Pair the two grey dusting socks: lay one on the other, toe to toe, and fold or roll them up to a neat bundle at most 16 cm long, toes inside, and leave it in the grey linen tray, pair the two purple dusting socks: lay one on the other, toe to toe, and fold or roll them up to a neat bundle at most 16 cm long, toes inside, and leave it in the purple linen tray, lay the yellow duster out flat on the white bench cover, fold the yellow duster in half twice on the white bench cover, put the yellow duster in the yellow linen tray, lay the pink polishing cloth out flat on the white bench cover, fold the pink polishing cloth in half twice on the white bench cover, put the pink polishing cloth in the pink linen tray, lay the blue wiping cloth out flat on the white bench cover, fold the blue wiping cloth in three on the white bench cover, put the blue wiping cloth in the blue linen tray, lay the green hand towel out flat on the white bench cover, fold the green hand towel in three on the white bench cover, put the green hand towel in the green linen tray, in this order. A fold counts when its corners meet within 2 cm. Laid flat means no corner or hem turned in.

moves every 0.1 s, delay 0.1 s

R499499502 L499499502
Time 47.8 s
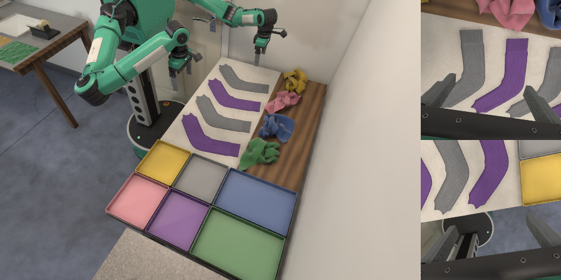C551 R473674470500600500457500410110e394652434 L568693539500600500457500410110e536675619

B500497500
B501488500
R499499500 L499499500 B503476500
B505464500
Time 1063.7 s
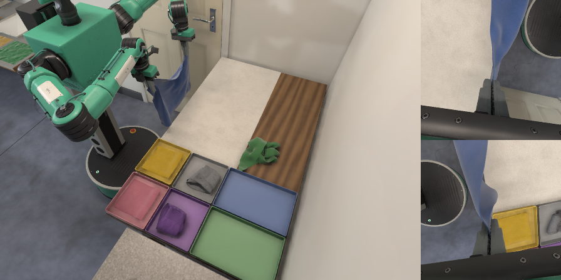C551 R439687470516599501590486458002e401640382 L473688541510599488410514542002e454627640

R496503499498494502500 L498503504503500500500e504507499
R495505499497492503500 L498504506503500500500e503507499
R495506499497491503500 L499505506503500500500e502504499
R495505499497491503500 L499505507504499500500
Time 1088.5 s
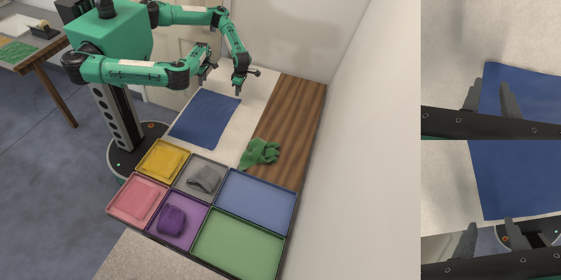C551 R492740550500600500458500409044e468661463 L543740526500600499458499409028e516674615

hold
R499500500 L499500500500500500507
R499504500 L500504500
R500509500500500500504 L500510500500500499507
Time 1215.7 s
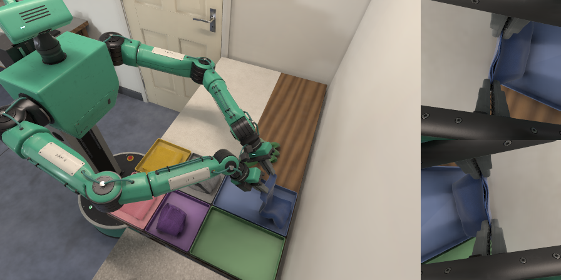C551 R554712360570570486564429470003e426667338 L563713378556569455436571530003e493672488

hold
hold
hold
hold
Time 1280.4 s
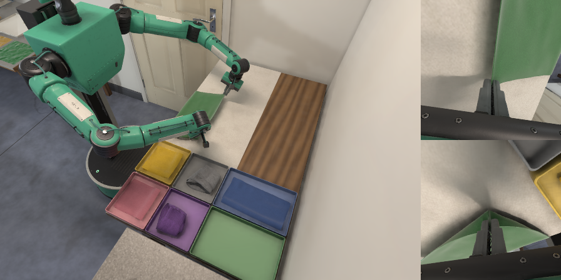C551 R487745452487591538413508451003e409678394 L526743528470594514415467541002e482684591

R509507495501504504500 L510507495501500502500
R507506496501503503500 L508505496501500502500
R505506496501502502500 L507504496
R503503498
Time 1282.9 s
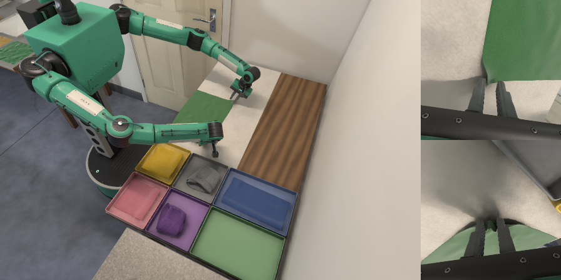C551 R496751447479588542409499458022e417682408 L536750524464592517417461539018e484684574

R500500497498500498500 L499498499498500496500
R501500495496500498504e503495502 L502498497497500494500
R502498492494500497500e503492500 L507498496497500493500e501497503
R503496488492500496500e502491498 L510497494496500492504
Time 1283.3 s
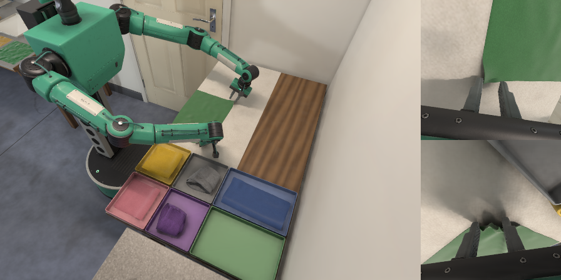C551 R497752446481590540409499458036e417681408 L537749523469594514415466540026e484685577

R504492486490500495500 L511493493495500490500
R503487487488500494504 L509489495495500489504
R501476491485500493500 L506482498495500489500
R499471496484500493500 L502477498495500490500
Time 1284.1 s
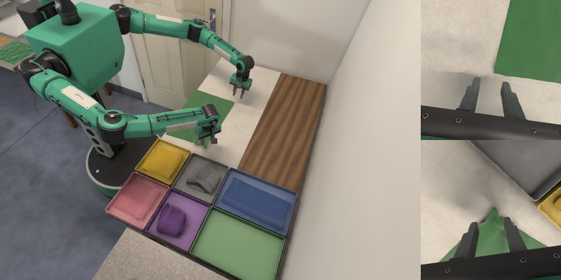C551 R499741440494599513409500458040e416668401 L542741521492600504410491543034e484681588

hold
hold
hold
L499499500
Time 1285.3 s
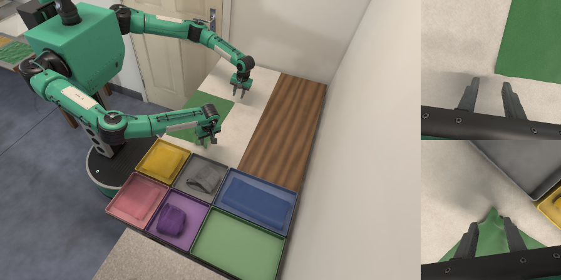C551 R498741440494599512410500457040e416668401 L542741521492600504409491541038e484681588

R483497510499492498500e497495494 L496498500500490499500
R480497513499490498500 L496498499500489499500
R477497515498488499500 L496498499500488499500
R474498516498487498503 L495499499500487499500
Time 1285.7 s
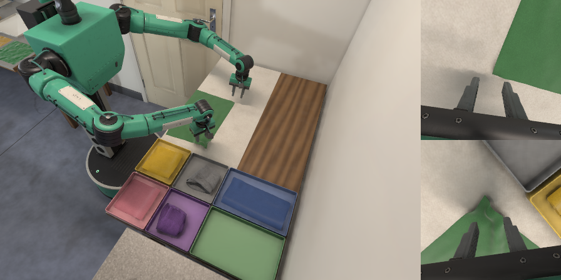C551 R491740445495599510416501446040e414666397 L541741521492600503404492527038e483681589

R471498517498486498500 L495499500500486499503
R468499518498485498495 L495499500501485499500
R468500520498484498500e496495494 L495498500501485499497
R467502521498483498500 L495498499500484499500e500501500
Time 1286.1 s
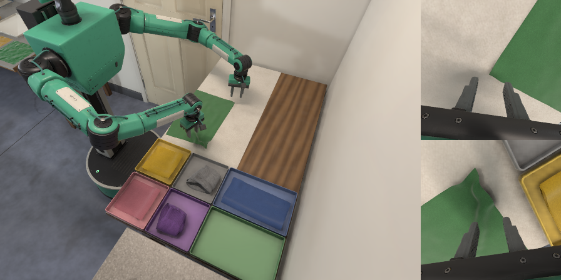C551 R479740453496600505429501430038e411665393 L540741521493600502400493507040e483682591

R466504520498483498500 L495498500500483499500
R467506519498484498500 L495497500500483499500
R468510519498485498500 L495499500501482499500
R472511518498487499503 L495498499501482499500
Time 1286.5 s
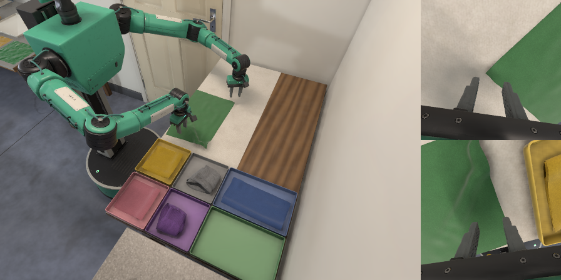C551 R466743461499600501448500415038e409663391 L538740521494600500402495482038e482683593

R476514516499492499500 L495498500500482499505
R480516513499496500496 L495498500500482499500
R484516510 L495498500500482499500
R489515507 L494498499500482499500
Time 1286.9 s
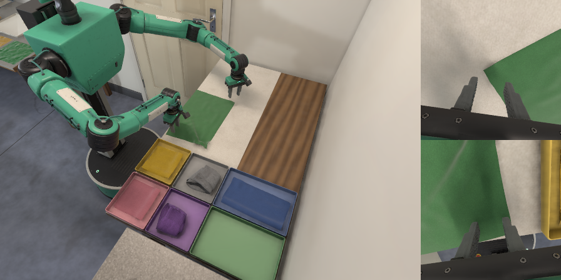C551 R457749467500600499457499410037e410666392 L536740521496600500410496457043e481684594

R492514504501500500500 L495498500501482499500
R495510503 L495498500501483499500
R497504501 L495498500500484499503e500500502
R497500501500500500503e502498501 L495499501500484499500
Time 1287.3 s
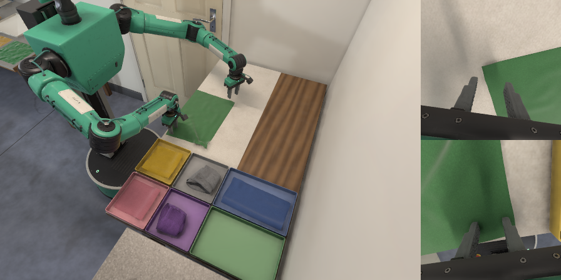C551 R454754469500600500457500410037e410670393 L535740521497600500424498436043e480685596

R496499501 L495498500500485499497
R495499501500500500496 L495499499500486499500
R494499501 L496499499501487499500
R494500501 L496499499501487499500
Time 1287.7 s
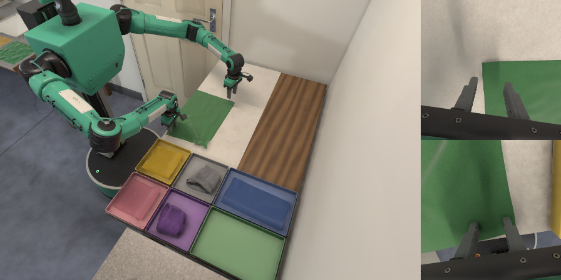C551 R453754470499600500457500410036e410670393 L533740521499600500441499419042e480686598

R495500501 L496498499500488499500
R496500501 L496498500500490500500
R496499501 L496498500500491500505
L497499499500494500500
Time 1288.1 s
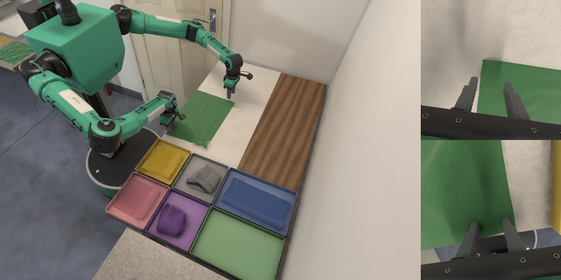C551 R452754470499600500457500410036e410670393 L532740521499600500453499412043e480687598

L498499499500497499497
hold
hold
R498500500
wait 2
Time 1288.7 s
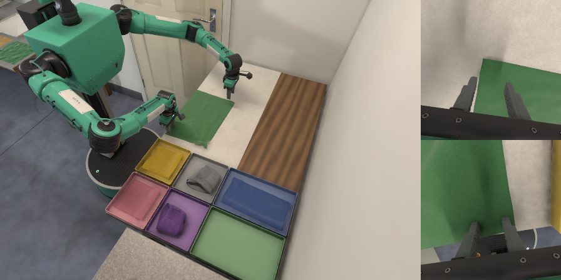C551 R451754471499600500457500410036e410670393 L532740521500600500457500410044e479687598

hold
R499501499500500499500
R500502499
R499502499
R498502500
R496502500
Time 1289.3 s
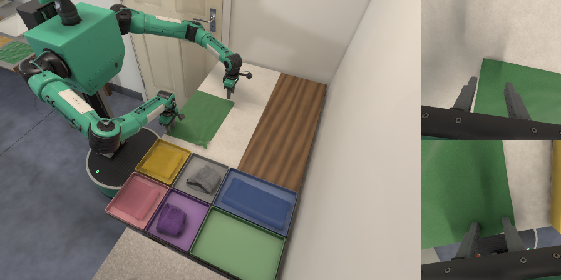C551 R451755471500600500457500409036e410670393 L532740521500600500457500410044e479687598

R494502501
R493502501
R492502501
R493502501
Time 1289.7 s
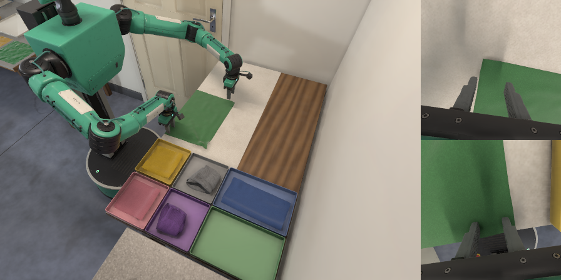C551 R450754471501600500457500410036e409670392 L532740521500600500457500410044e479687598

R494502501
hold
hold
hold
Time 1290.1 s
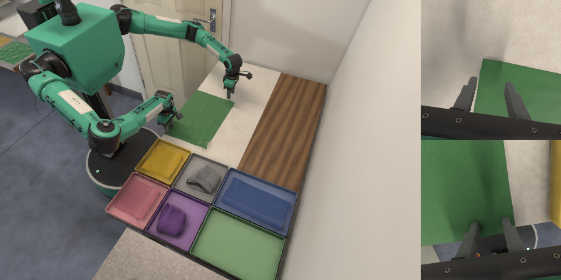C551 R449754471501600500457500410036e409670392 L532740521500600500457500410044e479687598

R498498500
R499493500500500500506
R503489499
R508487498500500500505
R514487497
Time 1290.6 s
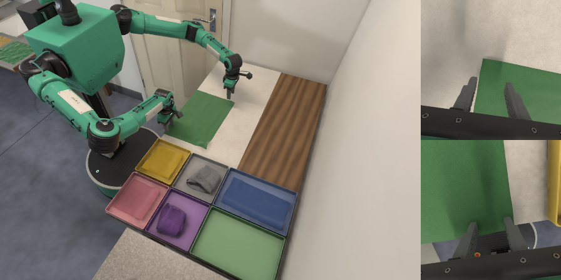C551 R450751471500600500457500410047e409668392 L532740521500600500457500410044e479687598

R518487496500500500507 L498499500500500500506
R522488494e504492504 L498500498
R526489492500500500505e505492505 L497501495500500500507
R529491491e506494506 L495502492
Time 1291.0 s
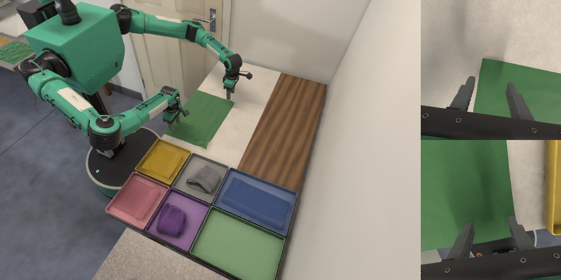C551 R458747469500600500457500410059e411666393 L532740520500600500457500410057e479687598

R531493490500500499507 L494504491500500500507
R533494490 L494503490
R534496490500500500506 L494505488501500500506
R536499490 L494508488
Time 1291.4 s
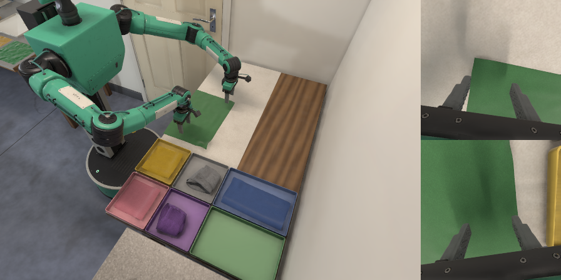C551 R474744465500600500457500410072e414665397 L529742516500600500457500410070e480689595

R537501489500500500506e510503516 L494510488500500500507
R535503490500500499500e511504518 L494511490
R533504490500500499506e511506519 L495512491500500500507
R530508491e510509519 L495514493
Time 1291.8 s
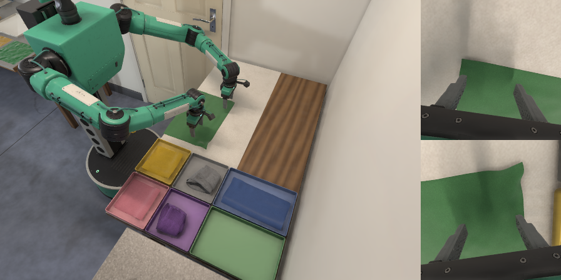C551 R488745461500600500457500410084e418666402 L528747512500600500457500410084e480690592

R528511491500500499506 L496514494500500500506
R522514492 L498512497
R517515494500500499506 L498509498500500500507
R510515496 L498507499
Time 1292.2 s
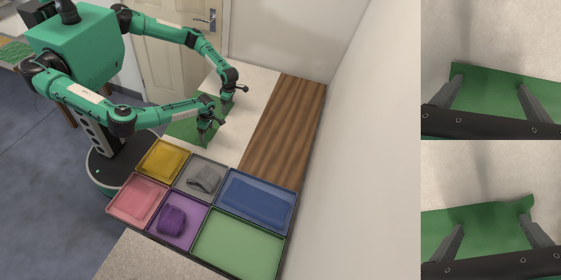C551 R499750458500600500457500409096e421670410 L527753510499600500457500410097e479693590

R504513497 L499506499
R502507498
R502502498 L500500499
R502502497 L502501499
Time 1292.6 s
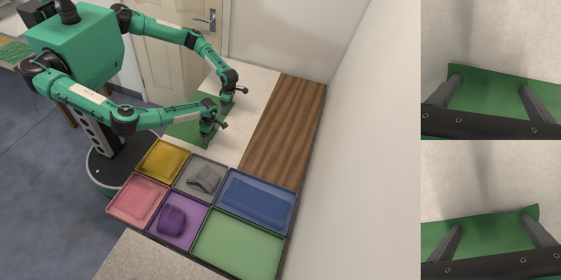C551 R501754457500600500457500410096e422673413 L527754510499600500457500410097e479694589

R503502497 L503501498
R504502496 L504500497
R505502496 L504500497
R504502497 L504500498
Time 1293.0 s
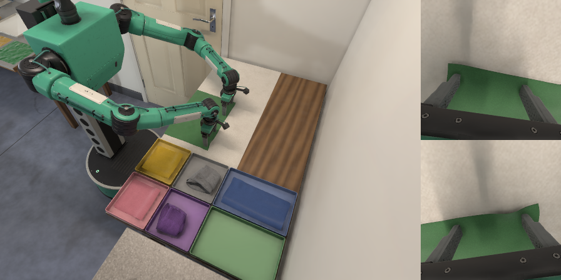C551 R503755456500600500457500410096e423674415 L529754509499600500457500410097e479694587

R503502497 L503500498
R502502497 L503500498
R502502497
L501500499
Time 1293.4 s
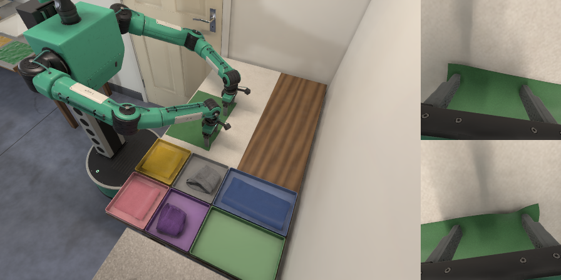C551 R504754455500600500457500410096e423674416 L530754509499600500457500410097e479693586

hold
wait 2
R499497499 L500495499
R499492500500500500494 L500490499500500500490
R494487503 L499488498
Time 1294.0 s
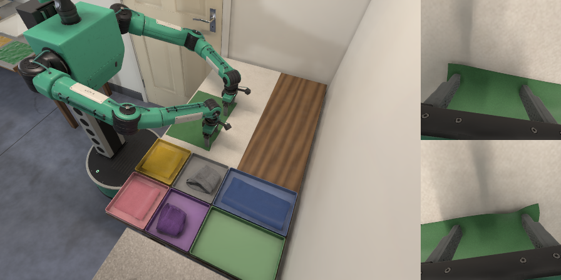C551 R505754455500600500457500410096e423673416 L530754508499600500457500410097e480693586

R488484507500500499494e499489492 L497488497500500499482
R483483511 L496488496
R481483515500500500495 L496487495500500500490
R479484521 L496487494
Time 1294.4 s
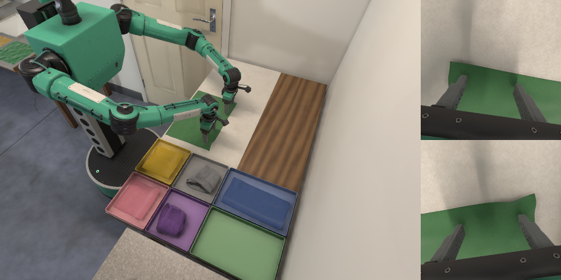C551 R501749457501600500457500410087e423669412 L530750507500600500457500410075e480692586

R478485525500500500495 L496486494500500500490e504493495
R476488529 L496485494
R475490532500500500496e503494504 L496485495500499500490
R476491535e505494508 L496488496
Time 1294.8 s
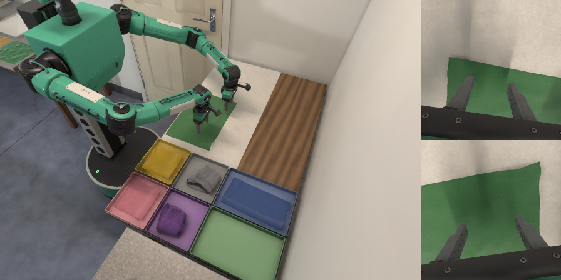C551 R491743469501600499457500410073e422665410 L528744505500600500457500410046e482689585

R478493537501500501495e507497513 L497491497500500500500
R480495540 L498495498
R482495541500500500495
R483497542
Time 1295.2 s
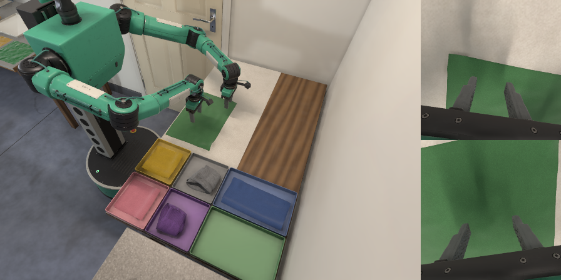C551 R484740483500600500457500410068e424664414 L528741504499600500458500409045e482688585

R486498543500500500496
R490500540e510503528
R492500538501500500495e510502529
R495499536
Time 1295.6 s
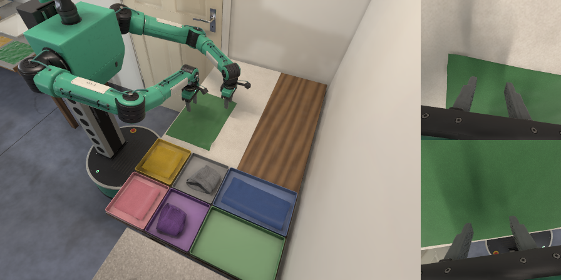C551 R478740503500600499457500410054e429665427 L528741504499600500458500409045e482688585

R498499535500500500495
R501500532
R503501529500500500496
R504502525
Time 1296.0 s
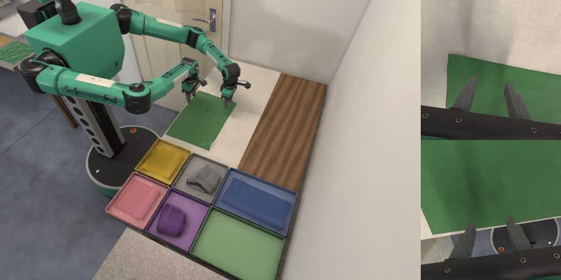C551 R478740515500600499457500410049e432666437 L528741504499600500458500409045e482688585

R504501520
R502500512
hold
hold
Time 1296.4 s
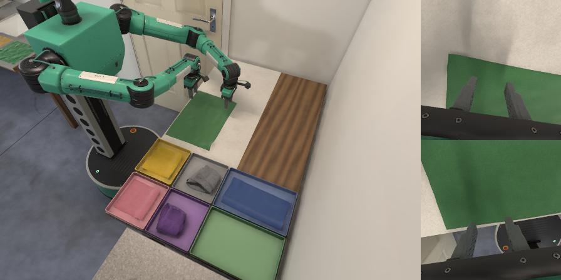C551 R480741524500600500457499410045e433668446 L528741504499600500458500409045e482688585

hold
hold
B500501500
B500509500
